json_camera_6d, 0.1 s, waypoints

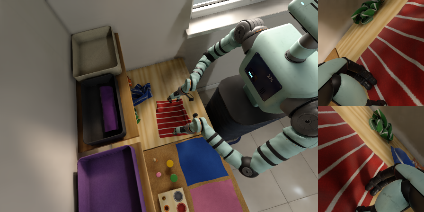R 110 -36 1033, 7 40 92, -99 12 2, 30, tips 12 18 105, 18 61 106, 4 61 106. L 137 173 940, 7 40 92, 99 -12 -2, 30, tips 13 -18 104, 18 -61 106, 3 -61 105. Base. Camera 955, -7 -40 -92
{"right": {"position": [0.110, -0.036, 1.033], "rotation": [0.102, 0.910, -0.402, -0.992, 0.122, 0.022], "gripper": 0.030, "thumb": [0.012, 0.018, 0.105], "index": [0.018, 0.061, 0.106], "middle": [0.004, 0.061, 0.106]}, "left": {"position": [0.137, 0.173, 0.940], "rotation": [-0.104, -0.910, 0.401, 0.992, -0.123, -0.023], "gripper": 0.030, "thumb": [0.013, -0.018, 0.104], "index": [0.018, -0.061, 0.106], "middle": [0.003, -0.061, 0.105]}, "base": [0.000, 0.000, 0.000]}

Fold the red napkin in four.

{"right": {"position": [0.111, -0.034, 1.039], "rotation": [0.103, 0.909, -0.403, -0.992, 0.122, 0.022], "gripper": 0.030, "thumb": [0.013, 0.018, 0.105], "index": [0.018, 0.061, 0.106], "middle": [0.004, 0.061, 0.106]}, "left": {"position": [0.138, 0.176, 0.946], "rotation": [-0.112, -0.908, 0.403, 0.992, -0.129, -0.015], "gripper": 0.030, "thumb": [0.013, -0.018, 0.104], "index": [0.018, -0.061, 0.105], "middle": [0.003, -0.061, 0.105]}, "base": [0.000, 0.000, 0.000]}
